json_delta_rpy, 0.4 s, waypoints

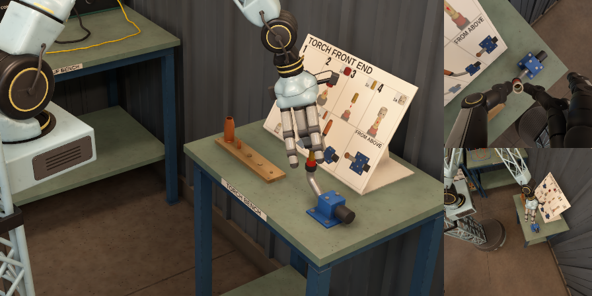R 645 -323 1032, 16 -29 -94, -82 -57 4, 17, tips 0 -21 176, 30 103 172, 0 19 178, -30 103 172. Base. Camera -516 -1256 1880, 59 63 -51, 74 -68 1

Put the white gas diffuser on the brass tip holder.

{"arm": {"position": {"x": 1.5, "y": -1.4, "z": -4.0}, "rotation": {"roll": -0.2, "pitch": 0.2, "yaw": 0.0}, "grip": 0.01, "thumb": {"thumb_x": 0.0, "thumb_y": 3.6, "thumb_z": -1.1}, "index": {"index_x": 0.0, "index_y": 0.4, "index_z": -0.3}, "middle": {"middle_x": 0.0, "middle_y": -6.0, "middle_z": -2.0}, "ring": {"ring_x": 0.0, "ring_y": 2.3, "ring_z": -1.2}}, "base": {"forward": 0.1, "left": 0.0, "turn_left": 0.1}}
